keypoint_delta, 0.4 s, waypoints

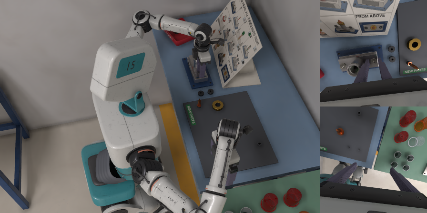R 173 1252 631, 0 100 0, 32 0 -95, 128. L 138 1367 1202, 0 100 0, 20 0 -98, 33. Base. Camera 1425, -4 81 59, 100 4 0

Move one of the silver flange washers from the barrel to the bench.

R500500500 L500500500496500518504500481 B500500500
